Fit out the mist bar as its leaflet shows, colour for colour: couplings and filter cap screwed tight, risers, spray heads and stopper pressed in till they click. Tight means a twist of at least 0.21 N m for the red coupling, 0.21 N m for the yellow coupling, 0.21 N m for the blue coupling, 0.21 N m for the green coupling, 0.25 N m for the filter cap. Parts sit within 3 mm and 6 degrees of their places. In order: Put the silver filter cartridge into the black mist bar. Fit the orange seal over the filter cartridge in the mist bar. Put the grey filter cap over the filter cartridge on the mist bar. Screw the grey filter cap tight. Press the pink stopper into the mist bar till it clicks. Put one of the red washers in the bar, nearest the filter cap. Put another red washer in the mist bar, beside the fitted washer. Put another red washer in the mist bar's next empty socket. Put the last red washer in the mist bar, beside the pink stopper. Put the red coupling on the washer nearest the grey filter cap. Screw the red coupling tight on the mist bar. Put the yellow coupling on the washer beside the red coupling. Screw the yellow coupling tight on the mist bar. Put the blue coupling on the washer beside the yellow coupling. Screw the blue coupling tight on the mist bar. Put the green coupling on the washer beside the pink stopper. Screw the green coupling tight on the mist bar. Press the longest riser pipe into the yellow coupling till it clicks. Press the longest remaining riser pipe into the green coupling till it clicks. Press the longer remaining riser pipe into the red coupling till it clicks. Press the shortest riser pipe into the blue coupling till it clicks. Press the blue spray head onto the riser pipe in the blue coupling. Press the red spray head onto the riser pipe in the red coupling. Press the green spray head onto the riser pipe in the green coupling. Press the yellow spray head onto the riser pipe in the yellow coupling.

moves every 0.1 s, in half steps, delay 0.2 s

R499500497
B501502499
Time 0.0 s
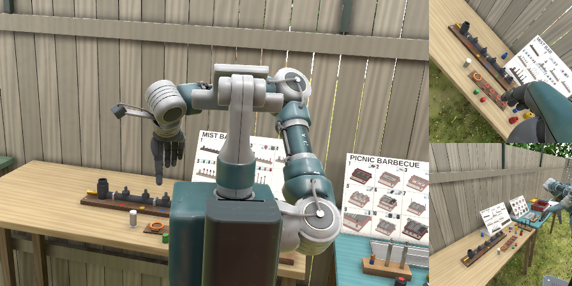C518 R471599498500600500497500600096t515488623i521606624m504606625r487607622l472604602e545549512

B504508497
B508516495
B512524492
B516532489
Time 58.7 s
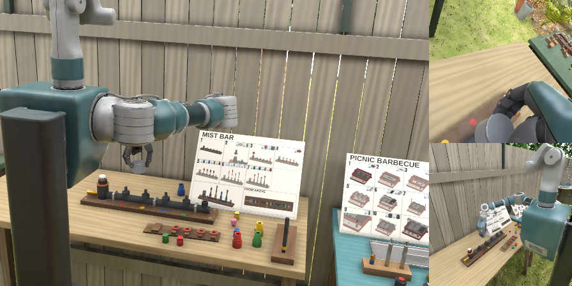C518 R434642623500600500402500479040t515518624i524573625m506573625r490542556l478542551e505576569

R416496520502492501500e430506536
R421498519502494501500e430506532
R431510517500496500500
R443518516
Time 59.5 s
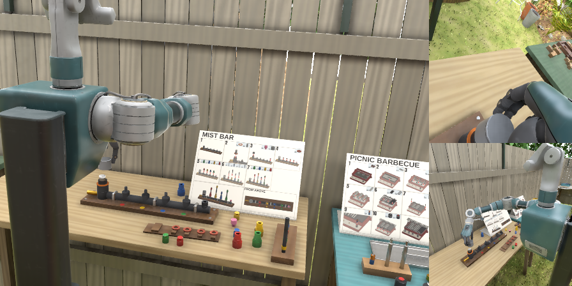C518 R403645632500600499404499471040t515518624i524573625m506573625r490542556l478542551e478580583

R496530500
R497526496
R499518497
R499510497
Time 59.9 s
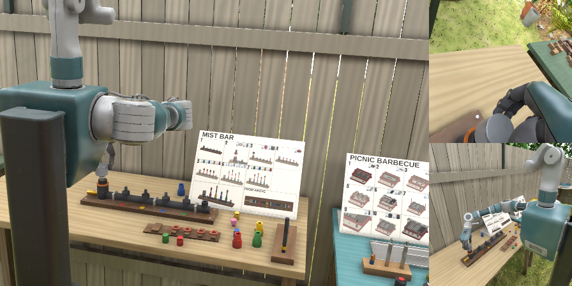C518 R400652633499600499404499471040t515518624i524573625m506573625r490542556l478542551e473585583

R497504496
hold
hold
hold
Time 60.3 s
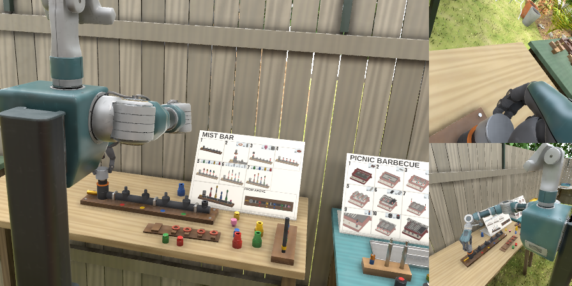C518 R400654633499600499404499471040t515518624i524573625m506573625r490542556l478542551e473587583

hold
hold
R500500500e495494502
R502502501
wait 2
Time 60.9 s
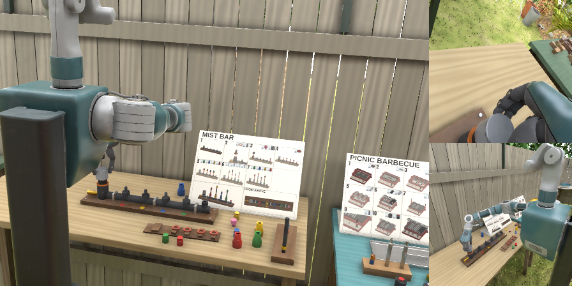C518 R400654633499600500404499471040t515518624i524573625m506573625r490542556l478542551e473586583

hold
R499500497
R499502497
R499504497503500499500
R500506496
R500506496
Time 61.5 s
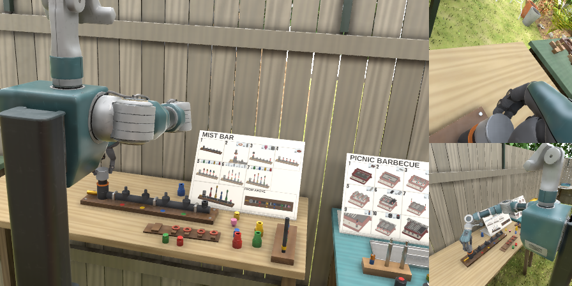C518 R400655633499600500404499471040t515518624i524573625m506573625r490542556l478542551e472586583

R499508497
R498506499
R498506499t500518497m501492498r500501500
R498506499
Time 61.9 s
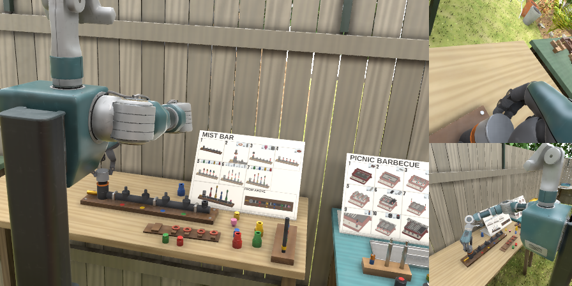C518 R400657633500600501404500471040t515518624i524573625m506573625r490542556l478542551e473587583

R497506496
R499506497
hold
R498506499
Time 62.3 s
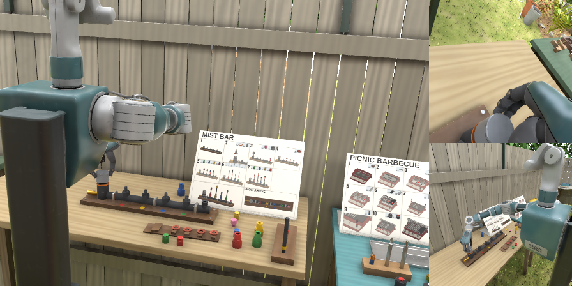C518 R400658633500600501404500471040t515518624i524572625m507574625r490543556l478542551e472588583

hold
hold
R499506497500504500500
R499506497500510500500
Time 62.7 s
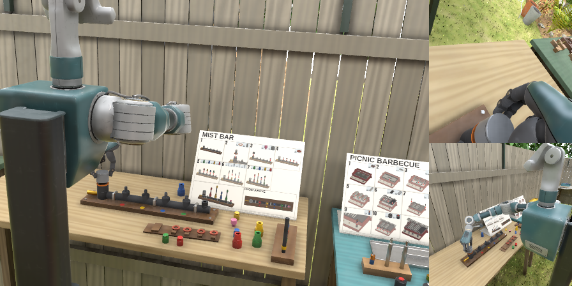C518 R400658633500600501404500471040t515518624i524572625m507574625r490543556l478542551e472588583

R499506497500520500500
R498506499500528500500
R498506499500534500500
R498506499500538500500t503518497e527484496
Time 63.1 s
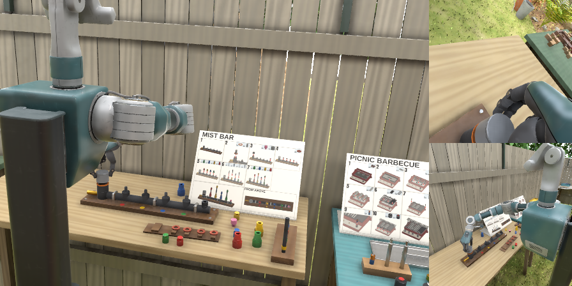C518 R400658633499600501402499481040t514518624i524572625m507574625r490543556l478542551e474588582

R498506499500540500500
R498506499500542500500
R499506497500542500500
R499506497500540500500
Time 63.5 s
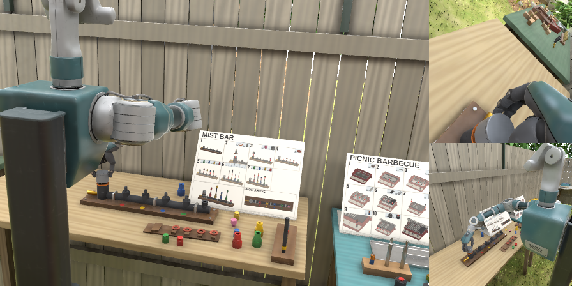C518 R400658633499600501400499507040t514518624i524572625m507574625r490543556l478542551e480584581

R499506497500540500500e502454505
R499506497500542500500e497452505
R499506497500542500500e493462505
R499506497500540500500e496474504
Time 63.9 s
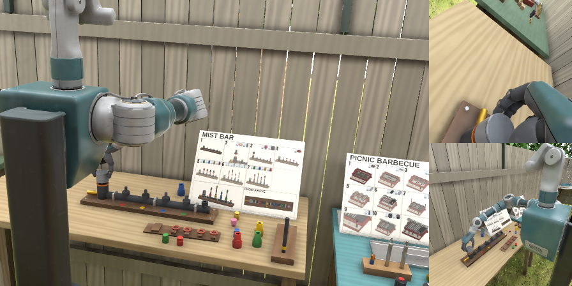C518 R400658633499600501406499535040t514518624i524572625m507574625r490543556l478542551e483577581

R499506497500540500500
R499506497498542499500
R500506496498542499500t503518497m499492498
R500506496500542500500
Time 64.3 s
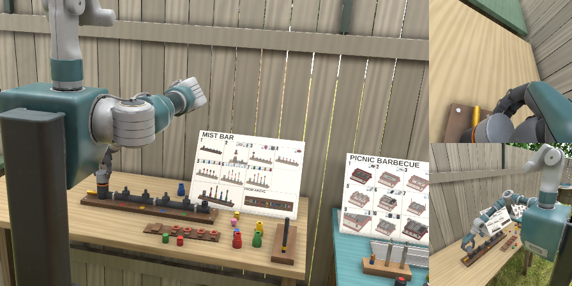C518 R400658633499600501420499560040t514518624i524572625m507574625r490543556l478542551e481568582

R499506497502542501500
R499504497501542498500e524588488
R499504497501542498500e517580488
R501506498500542500500
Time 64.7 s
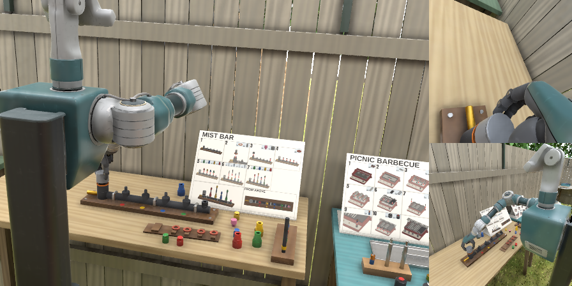C518 R400658633500600501441499581040t515518624i524573625m506574625r490543556l478542551e481570582

R499506497500540500500
R499504497500540500500
R499504497500542500500
R499504497500542500500e474514507
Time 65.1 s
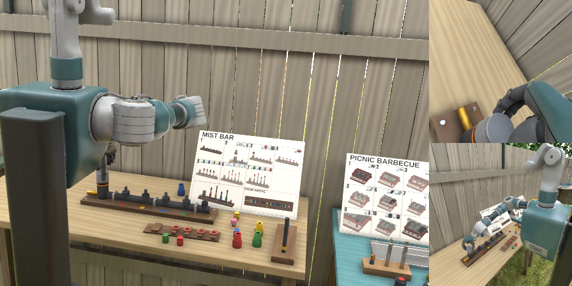C518 R400658633500600501466499594040t515518624i524573625m506574625r490543556l478542551e483581581

R499504497500542500500
R499504497501540498500
R499504497501540498500
R499506497500542500500
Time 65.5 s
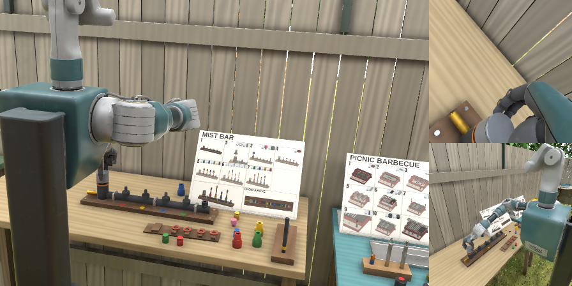C518 R400658633500600501494499600040t515518624i524573625m506574625r490543556l478542551e478584582

R499504497500542500500e464514504
R499504497498542499500e463510506
R499506497498542499500e462512505
R499504497500542500500e465520503
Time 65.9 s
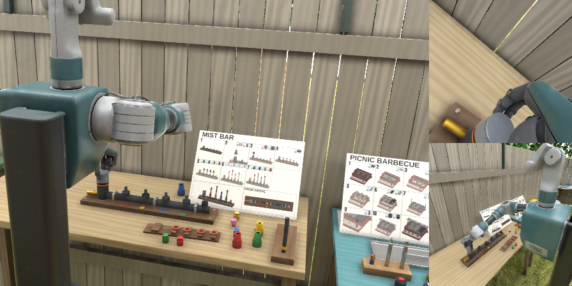C518 R400658633500600501523499597040t515518624i524573625m506574625r490543556l478542551e472587583

R499504497500540500500e466536496
R497504496500540500500e467552490
R499504497500536500500e468552488
R500504496501532498500e469536491
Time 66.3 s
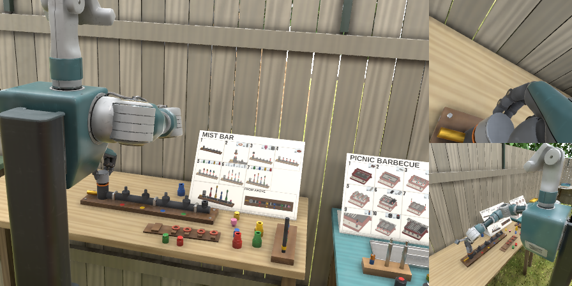C518 R400658633500600501550499587040t515518624i524573625m506574625r490543556l478542551e465591583

R500504496501524498500
R499504497500518500500
hold
hold
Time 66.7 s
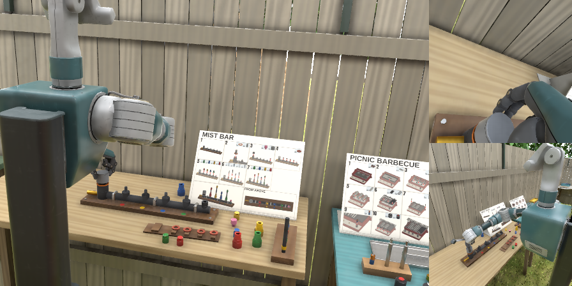C518 R400658633501600501566498575040t515518624i524573625m506574625r490543556l478542551e460598582

Rt502513498i499493499m500493499
Rt501504500i500497500m500498500
Rt500499500i500501500m500501500
Rt500499500i500501500m500501500
Rt500498500i500502500m500502500
R497502496t500498500i500502500m500503500
Rt500495500i500506500m500506500r500499501l500499501
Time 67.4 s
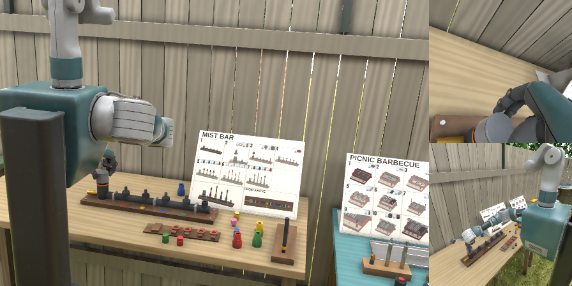C518 R400658633500600501568499573043t515517625i524575625m506575626r490543556l478542551e459599581

Rt500495500i499506500m500506500r500498504l500500503
Rr500499504l500499504
Rr500499507l501498506
Ri500501500
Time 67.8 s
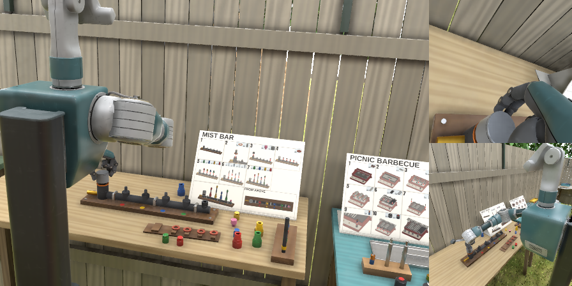C518 R400659633500600501568499573052t515513625i524580625m506581626r490542557l478542552e459599581

Rr500499505l501499502
Rr500500502l500500502
Rr500500502
Rt500501500
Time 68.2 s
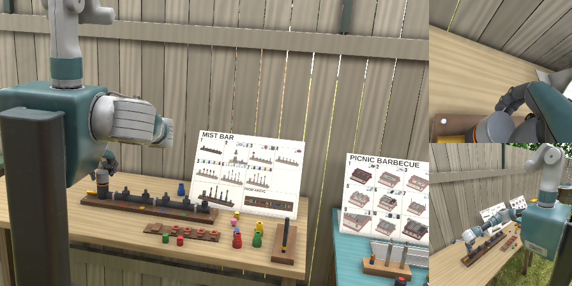C518 R400659633500600501568499573056t515511625i524582625m506582626r490540565l479540557e459599581

hold
R499498497500488500500l501499501
R499500497500474500500e524506496
R501500498499454497500e542510492
R501500498498438499500
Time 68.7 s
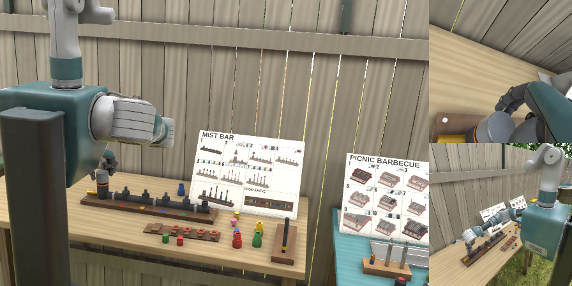C518 R400659633500600501564499577056t515511625i524582625m506582626r490541566l479539559e459599581

R500498500500424500500
R500498500500416500500
R499500497500412500500e572472489
R499500497500412500500e565466490
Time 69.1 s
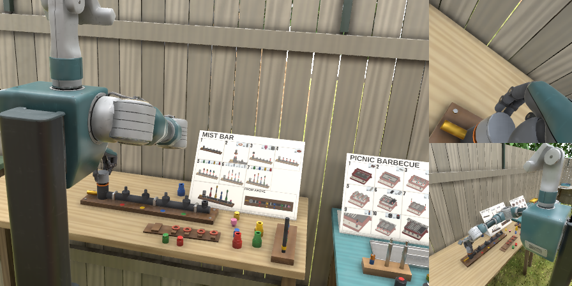C518 R400659633501600501522499597056t515511625i524582625m506582626r490541566l479539560e470599580

R499498497500412500500e556466490
R499500497499414502500e544464493
R499500497497418501500
R498500499497424501500
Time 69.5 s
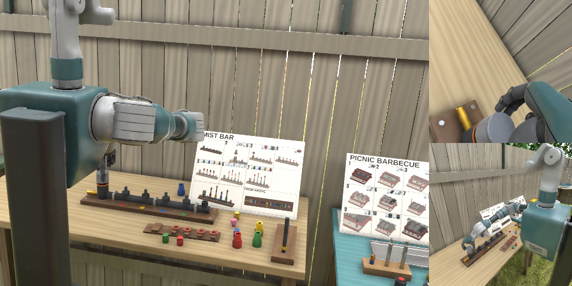C518 R400659633502600501461500592056t515511625i524582625m506582626r490541566l479539560e483593578

R498498499500430500500
R500498500500434500500
R499498502500438500500
R497498501499434502500e483542498
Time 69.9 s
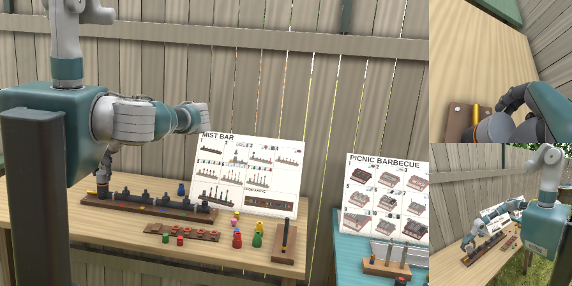C518 R400659633502600501419501559056t515511625i524582625m506582626r490541566l479539560e487585578

R496500498499430502500e473562495
R496502496500426500500
R497500496500426500500
R496498498500434500500
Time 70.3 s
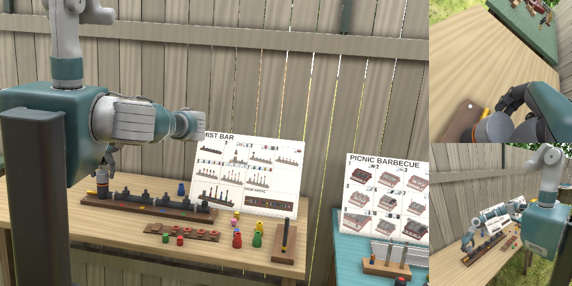C518 R400659633500600501401500515056t515511625i524582625m506582626r490541566l479539560e484591578

R496498498500450500500
R497500496501470498500
R499500497501486498500
hold
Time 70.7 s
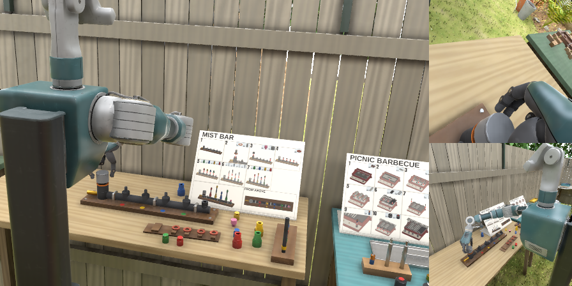C518 R400659633500600501403500474056t515511625i524582625m506582626r490541566l479539560e474596580

hold
hold
Rt500504500i500495500m500495500
hold
Rt500505500i500495500m500495500
